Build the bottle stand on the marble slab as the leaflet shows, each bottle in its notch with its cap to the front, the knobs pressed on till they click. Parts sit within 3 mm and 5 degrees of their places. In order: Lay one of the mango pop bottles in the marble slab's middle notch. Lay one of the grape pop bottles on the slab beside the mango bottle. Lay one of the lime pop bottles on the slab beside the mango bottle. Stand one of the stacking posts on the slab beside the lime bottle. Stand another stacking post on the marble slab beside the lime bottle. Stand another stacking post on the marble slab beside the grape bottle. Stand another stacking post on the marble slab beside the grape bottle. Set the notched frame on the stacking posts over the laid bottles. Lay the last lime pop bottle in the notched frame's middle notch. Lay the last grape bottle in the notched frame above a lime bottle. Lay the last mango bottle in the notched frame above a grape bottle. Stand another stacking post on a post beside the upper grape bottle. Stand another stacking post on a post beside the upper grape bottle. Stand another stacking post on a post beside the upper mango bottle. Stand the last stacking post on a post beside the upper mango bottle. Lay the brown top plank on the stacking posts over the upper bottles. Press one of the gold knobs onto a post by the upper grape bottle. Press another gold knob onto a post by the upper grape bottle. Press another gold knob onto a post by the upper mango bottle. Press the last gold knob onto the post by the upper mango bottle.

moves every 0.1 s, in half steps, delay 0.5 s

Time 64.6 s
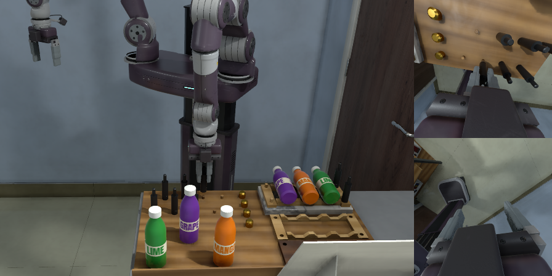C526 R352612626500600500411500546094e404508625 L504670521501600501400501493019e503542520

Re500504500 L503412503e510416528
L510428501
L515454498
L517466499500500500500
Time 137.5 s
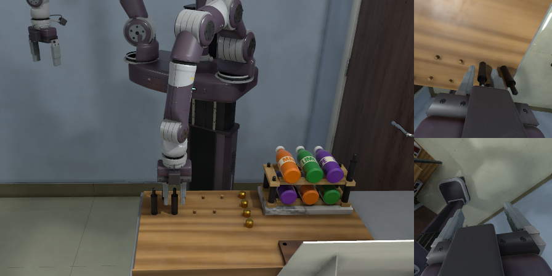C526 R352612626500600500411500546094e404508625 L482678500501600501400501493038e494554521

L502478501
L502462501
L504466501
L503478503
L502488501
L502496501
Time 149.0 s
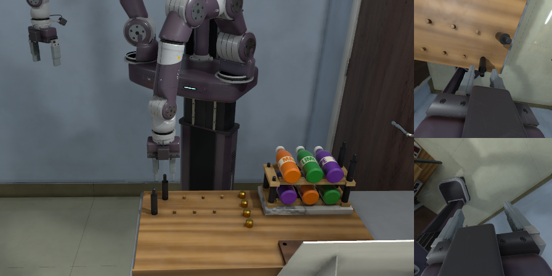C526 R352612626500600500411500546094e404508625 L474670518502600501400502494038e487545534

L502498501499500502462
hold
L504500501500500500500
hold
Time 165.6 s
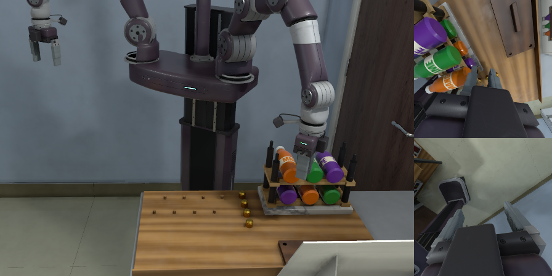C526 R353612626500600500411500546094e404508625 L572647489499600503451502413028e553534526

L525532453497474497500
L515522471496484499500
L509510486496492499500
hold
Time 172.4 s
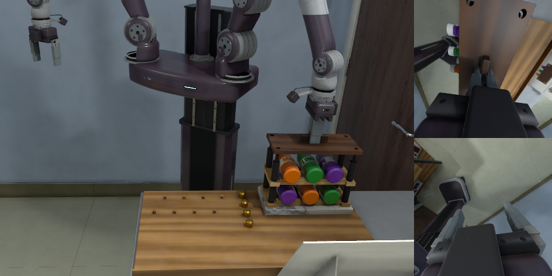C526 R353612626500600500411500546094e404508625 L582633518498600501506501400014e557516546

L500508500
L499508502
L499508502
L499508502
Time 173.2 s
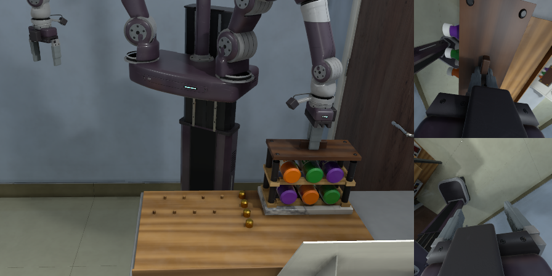C526 R353612626500600500411500546094e404508625 L582638518498600501506501400014e559519544

hold
hold
hold
hold
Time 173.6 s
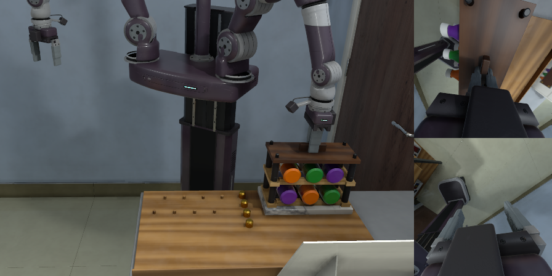C526 R353612626500600500411500546094e404508625 L582640518498600501506501400014e560521543

L500476500
L498452499500506500500
L483438493500520500500
L465436479500536500500
L436458457500546500500
L410484439500550500500
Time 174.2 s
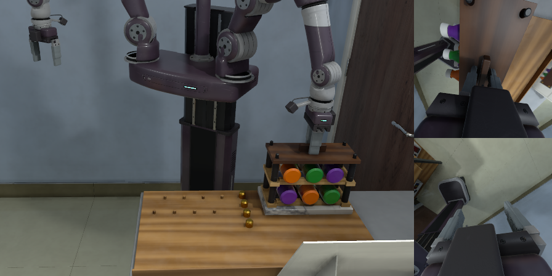C526 R353612626500600500411500546094e404508625 L582640518498600501506501400029e560521543

L398506431499554502500
L399522429499560502511
L406542433499566502500
L412560439497570501500
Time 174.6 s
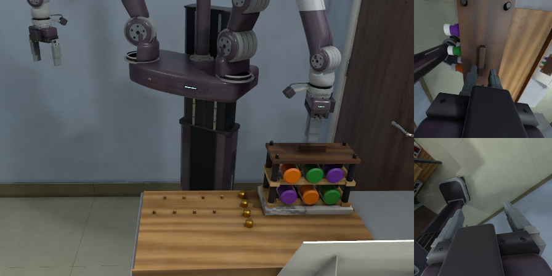C526 R353612626500600500411500546094e404508625 L578628516499600501491501400029e553513547

L424580449497570503500
L440598458497568503500
L457612470497566501500
L472618481497560501500
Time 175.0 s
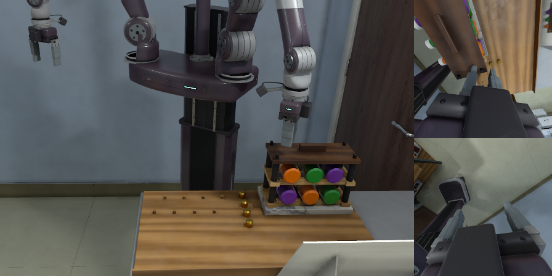C526 R353612626500600500411500546094e404508625 L557628502500600502452502413029e542514540

L487608490497550501500
L495592496498540499500
L497568501498528499500
L499542504497518501500
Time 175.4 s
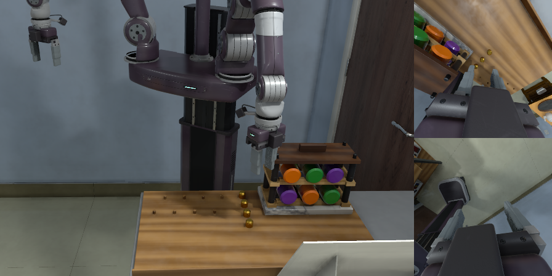C526 R353612626500600500411500546094e404508625 L542642491500600502418501443040e535527524

L501520503
L501506503498502499500
hold
hold
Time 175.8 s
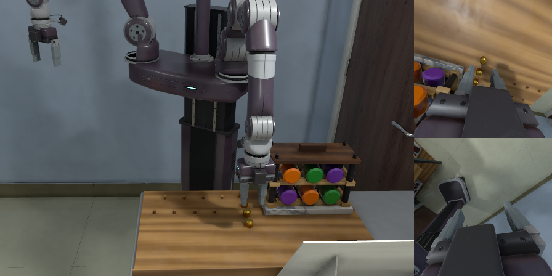C526 R353612626500600500411500546094e404508625 L537669487500600502401501485040e534546512

L501512503
L501528503
L503538503
L501542503
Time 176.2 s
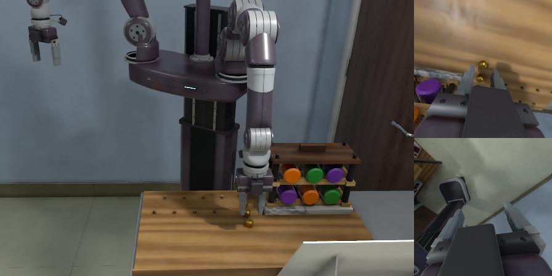C526 R353612626500600500411500546094e404508625 L537675488500600501400500493040e534551511

L501534503500502500500
L502522501
L502510501
hold
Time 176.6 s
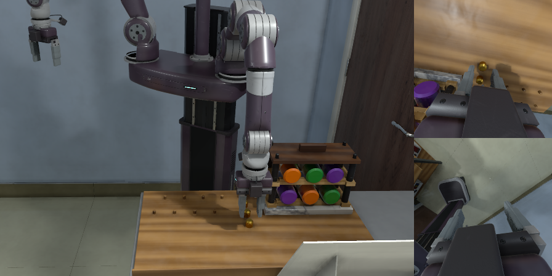C526 R353612626500600500411500546094e404508625 L537678488500600501400501493040e534554510

hold
L499498502500500500460
hold
hold
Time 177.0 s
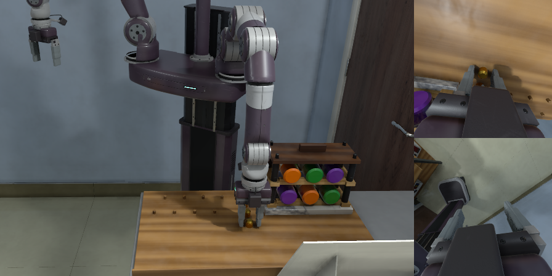C526 R353612626500600500411500546094e404508625 L537686488500600502400501494040e534561508

L501498503
hold
hold
L501480503
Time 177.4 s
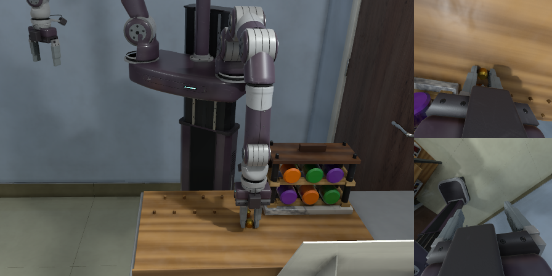C526 R353612626500600500411500546094e404508625 L537686488501600501400501494028e534561508

L501462503
L501464503
L501476503
L502488501
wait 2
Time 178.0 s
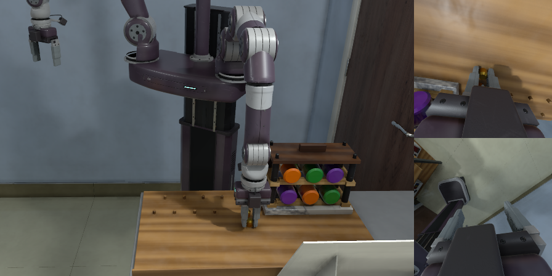C526 R353612626500600500411500546094e404508625 L537685488501600501400501494021e534560508

hold
L501476503
L503450503
L510424507
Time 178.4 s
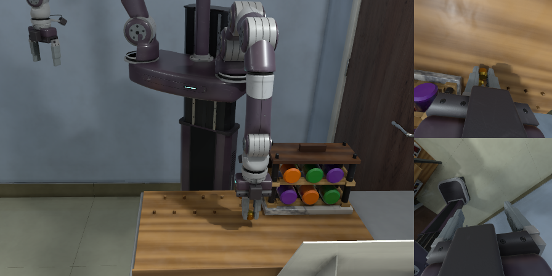C526 R353612626500600500411500546094e404508625 L537679488501600501400501494021e534555509

L518404510
L529398513
L541402515502498501500
L557410518
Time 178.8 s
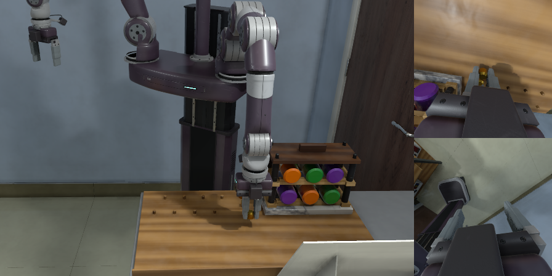C526 R353612626500600500411500546094e404508625 L537677488501600501400501494021e534553510

L571420522
L582434526
L590444528
L597458530
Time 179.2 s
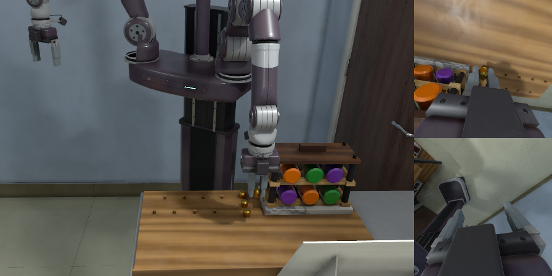C526 R353612626500600500411500546094e404508625 L541658489500600501400500494021e536536518

L601468531
L603478532
L605484533
L605486533
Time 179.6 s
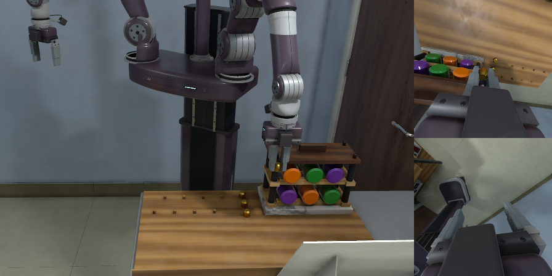C526 R353612626500600500411500546094e404508625 L555640493499600501400500493021e543524529

L606486531
L602486530
L595490530
L576502524
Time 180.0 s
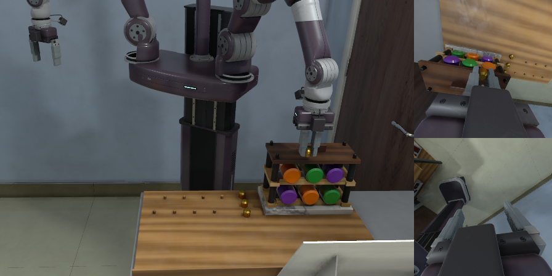C526 R353612626500600500411500546094e404508625 L574633499499600501400499493021e553520537

L555514517
L529524507
L510530503
L500520500
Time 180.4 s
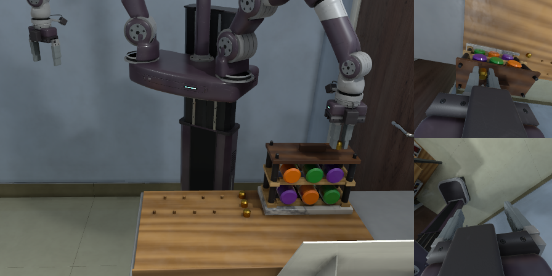C526 R353612626500600500411500546094e404508625 L599630507499600501400499493021e565523541

hold
hold
hold
hold
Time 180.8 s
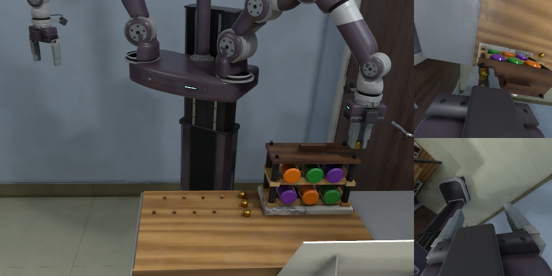C526 R353612626500600500411500546094e404508625 L611633510499600501400499493021e572527542

L498500499
L497502497
L498506499
L499508502
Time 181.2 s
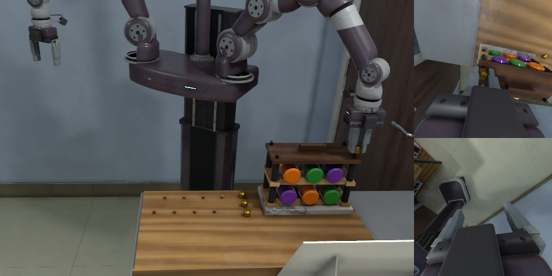C526 R353612626500600500411500546094e404508625 L611635510500600501400500493021e573529541

L499508502
L500506500
L500506500
L500508500
L500508500
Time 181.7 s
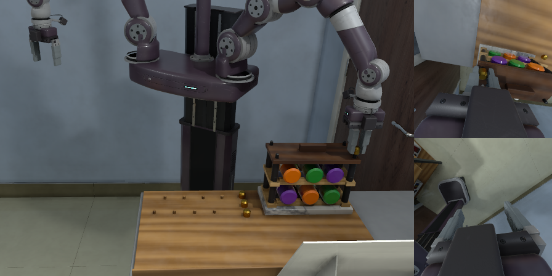C526 R353612626500600500411500546094e404508625 L611636510500600501400500493021e573529541

L499508502
L499508502
L497506501500502500515
L497504501500502500511
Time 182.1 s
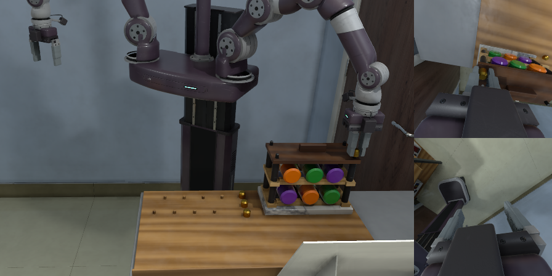C526 R353612626500600500411500546094e404508625 L611638510499600501400500493021e573530541

hold
hold
hold
hold
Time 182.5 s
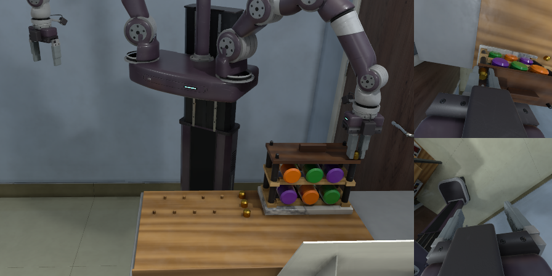C526 R353612626500600500411500546094e404508625 L611640510500600501400500493021e574531540

L499476502
L497450501
L484424499
L465410498
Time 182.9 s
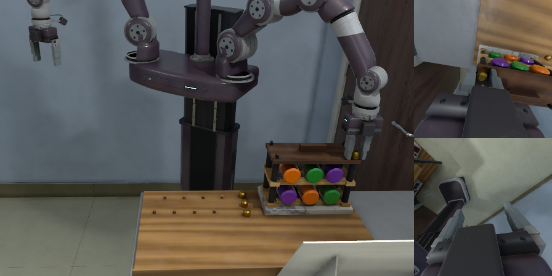C526 R353612626500600500411500546094e404508625 L611641510500600501400500494032e574532540

L437422493
L411446489
L397470487
L392486485
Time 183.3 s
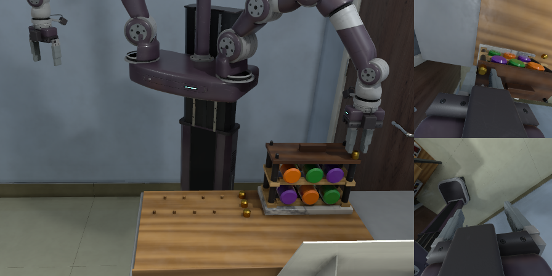C526 R353612626500600500411500546094e404508625 L610634510500600501400500494032e572528541

L390496485
L389504486499498504500
L391516487
L395528486501500503507
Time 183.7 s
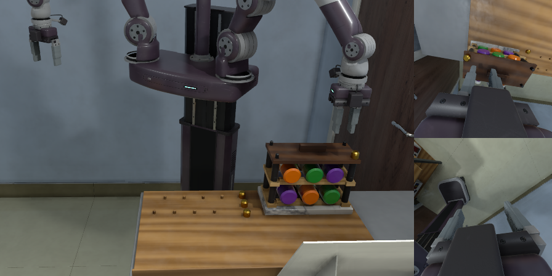C526 R353612626500600500411500546094e404508625 L595619508501600501400501494032e560517546

L400542486
L405556487499500504500
L418570489
L430580489
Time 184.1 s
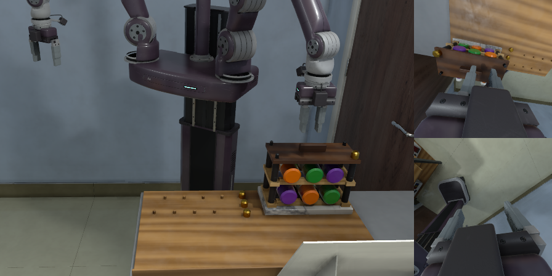C526 R353612626500600500411500546094e404508625 L574618505501600501400501494032e547511547

Re500502500 L442590490e483552432
L454598494e487562429
L468604496
L478606497
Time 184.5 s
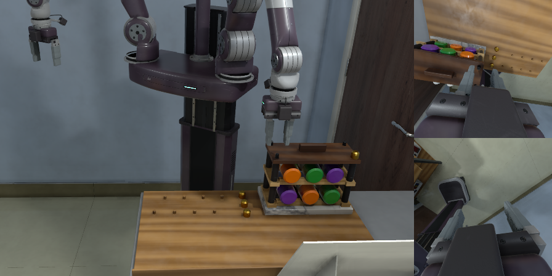C526 R353612626500600500411500546094e404508625 L550629502501600501400501494039e539513541

L486600498
L492588500
L497566501
L501542503
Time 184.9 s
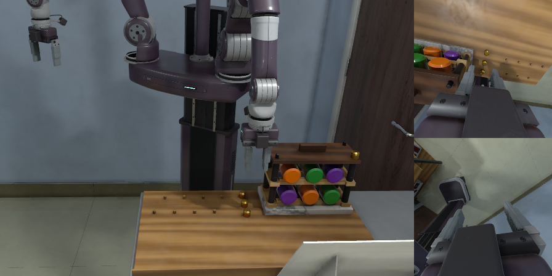C526 R353612626500600500411500546094e404508625 L538650500500600502400500494039e535525527

L501520503
hold
hold
hold
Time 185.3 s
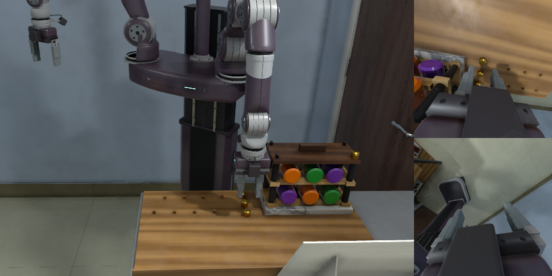C526 R353612626500600500411500546094e405508625 L536671500500600502400500494039e534542515

L501514503
L501530503501500498500
L503540503
L503542503500500500500
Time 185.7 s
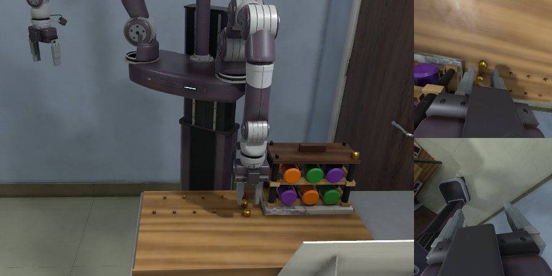C526 R353612626500600500411500546094e405508625 L536674500500600501400500494039e534548513

L501536503
L502524501
L502510501
hold
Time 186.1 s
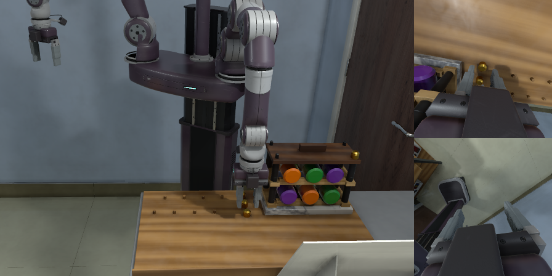C526 R353612626500600500411500546094e405509625 L536679500500600501400501494039e534551512

hold
L499498502500500500461
hold
hold
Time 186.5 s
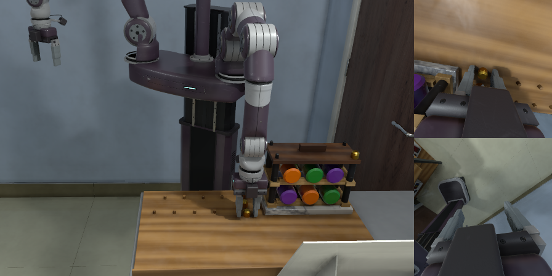C526 R353612626500600500411500546094e405508625 L536686500500600502400500494039e534559510

L502500501
hold
hold
L502480501
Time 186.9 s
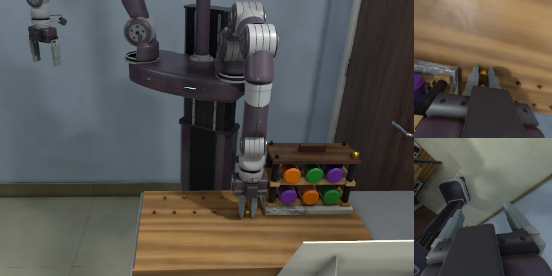C526 R353612626500600500411500546094e405509625 L536686500500600502400500494021e534559510

L501462503
L501464503
L501476503
hold
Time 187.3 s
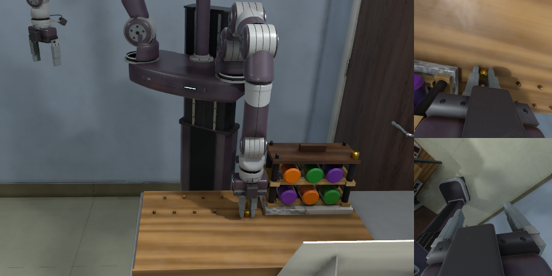C526 R353612626500600500411500546094e405508625 L536686500500600502400500494021e534559510

hold
hold
hold
L499474502
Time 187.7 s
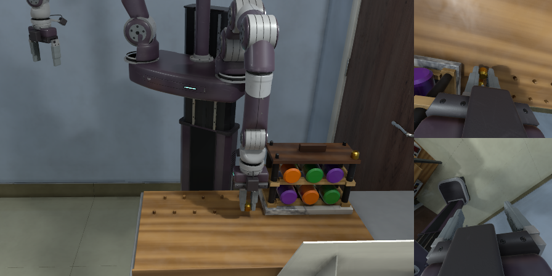C526 R353612626500600500411500546094e405509625 L536680500500600501400500494021e534553511

L501448503
L503422505
L506402506
L514392509
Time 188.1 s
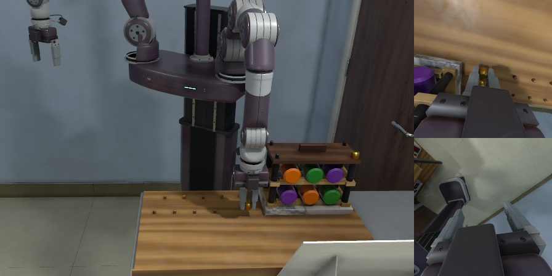C526 R353612626500600500411500546094e405509625 L536679500500600502400500494021e534552512

L521392513
L529394515
L539398516
L550404522
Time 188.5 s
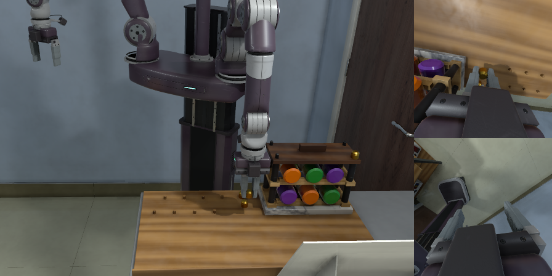C526 R353612626500600500411500546094e405509625 L536666500500600501400500494021e534543515

L559412527
L568420530
L578428533
L587440536
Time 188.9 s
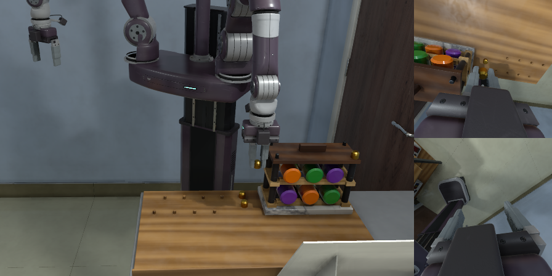C526 R353612626500600500411500546094e405509625 L540645502500600500400500494021e535523529

L593450537
L597460539
L598468541
L602478542
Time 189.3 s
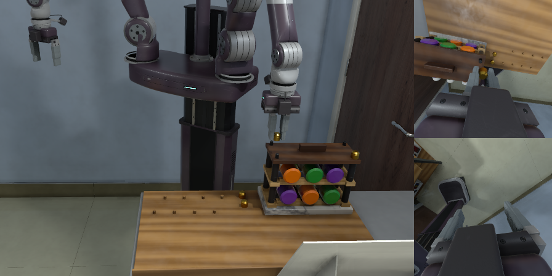C526 R353612626500600500411500546094e405509625 L555624508499600500400499494021e539511545

L603486540
L603498540
L601514540
L588542534
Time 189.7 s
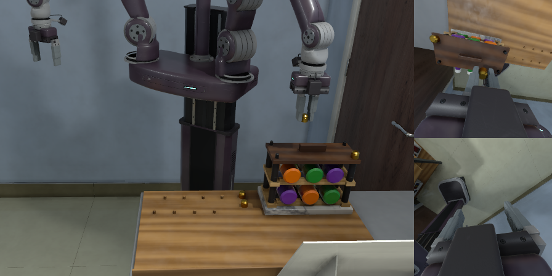C526 R353612626500600500411500546094e404509625 L575613516499600500400499494021e544506555

L571568526
L545582516
L521584507
L506566502
